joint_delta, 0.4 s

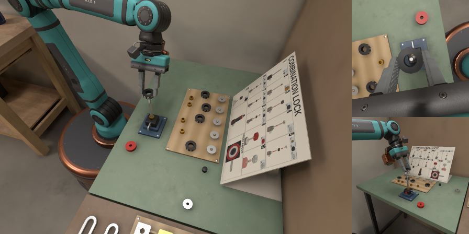R joints 30 -22 113 -25 85 -99, 347 -275 191, -14 -40 -91, -94 34 0, 37. Camera 406 -769 655, 4 63 -78, 100 -6 0

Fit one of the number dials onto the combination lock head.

R501499563496443525492
